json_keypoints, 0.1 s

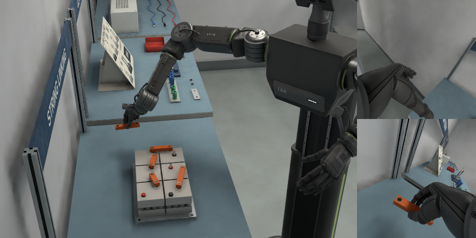R 370 -623 115, 26 -21 -94, -50 -86 5, 16, tips 13 24 105, 20 53 105, 5 53 106, -8 34 53, -18 34 48. L 507 251 396, 31 -71 -64, -89 -44 6, 81, tips 13 10 103, 18 -89 104, 3 -89 105, -11 -90 102, -24 -88 86. Base. Camera 1384 696 1112, -61 -61 -51, -70 71 -2
{"right": {"points": [338.1, -597.8, 227.4, 378.7, -607.8, 113.5, 360.8, -638.7, 115.5], "thumb": [12.9, 24.3, 104.7], "index": [19.8, 52.6, 105.5], "middle": [5.5, 52.6, 105.6], "ring": [-8.2, 34.4, 52.6], "little": [-18.0, 33.5, 47.6]}, "left": {"points": [470.2, 336.0, 472.8, 462.0, 228.8, 399.5, 551.9, 273.5, 393.0], "thumb": [12.6, 10.3, 103.3], "index": [17.8, -89.0, 104.3], "middle": [3.3, -89.5, 105.3], "ring": [-10.6, -90.1, 102.1], "little": [-23.6, -87.9, 85.7]}, "base": [0.0, 0.0, 0.000]}

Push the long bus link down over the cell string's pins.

{"right": {"points": [342.6, -556.0, 242.8, 382.0, -563.3, 129.2, 375.6, -583.1, 130.2], "thumb": [13.2, 30.8, 102.7], "index": [19.2, 48.8, 104.6], "middle": [5.4, 49.6, 104.6], "ring": [-8.2, 34.4, 50.7], "little": [-18.0, 33.6, 45.6]}, "left": {"points": [470.0, 335.8, 472.9, 461.9, 228.5, 399.6, 551.7, 273.3, 393.3]}, "base": [0.1, 0.0, 0.000]}
